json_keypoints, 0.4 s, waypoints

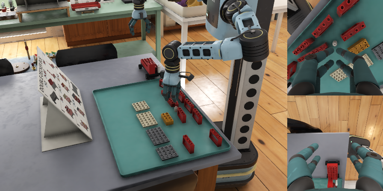R 459 -281 921, 0 0 -100, -98 -21 0, 80, tips 19 -48 131, 19 48 131, -19 48 131, -19 -48 131. L 375 350 833, 0 0 -100, 46 89 0, 4, tips 18 10 131, 19 -10 131, -19 -11 131, -19 11 131. Base. Camera 574 1417 1510, -6 -85 -52, -100 9 -3
{"right": {"points": [459.3, -281.8, 1040.9, 507.7, -270.6, 920.8, 410.3, -292.0, 920.9], "thumb": [18.6, -48.1, 130.9], "index": [18.6, 47.8, 131.3], "middle": [-18.6, 48.2, 131.3], "ring": [-18.6, -48.3, 131.3]}, "left": {"points": [374.9, 350.7, 952.9, 380.4, 360.9, 832.8, 369.3, 339.7, 832.9], "thumb": [18.1, 9.7, 130.9], "index": [18.6, -10.4, 131.3], "middle": [-18.6, -10.5, 131.2], "ring": [-18.6, 10.5, 131.2]}, "base": [0.0, 0.0, 0.000]}

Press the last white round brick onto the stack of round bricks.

{"right": {"points": [459.3, -281.7, 1040.9, 507.9, -270.6, 920.8, 410.1, -292.0, 921.0], "index": [18.6, 48.6, 131.2], "middle": [-18.6, 48.7, 131.2], "ring": [-18.6, -49.2, 131.2]}, "left": {"points": [371.9, 350.2, 940.5, 377.4, 360.4, 820.5, 366.3, 339.2, 820.5], "thumb": [18.1, 9.9, 131.0], "index": [18.6, -10.1, 130.6], "middle": [-18.6, -10.7, 130.8], "ring": [-18.6, 10.7, 130.7]}, "base": [-0.1, 0.1, 0.000]}
